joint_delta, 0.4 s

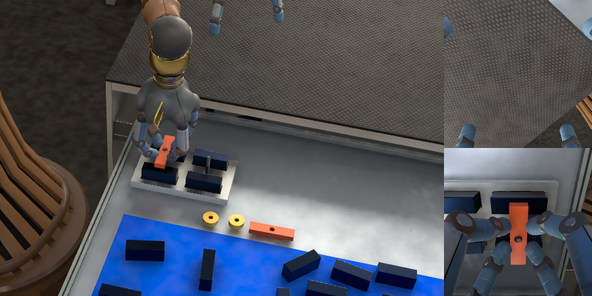R joints -56 82 102 108 102 81 -17, 642 -199 75, 0 0 -100, -80 60 0, 30, tips 0 -25 178, 26 1 178, 2 25 178, -24 -1 178. L joints 33 113 -104 102 -70 73 -26, 671 94 276, 0 0 -100, 0 -100 0, 195, tips 0 110 179, 110 0 179, 0 -110 179, -110 0 179. Torso joints 428. Camera 1051 -1281 1147, -19 71 -68, 94 33 8

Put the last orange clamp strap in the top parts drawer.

R500508491506490507497485t500509497i487493494m495488495r511506494
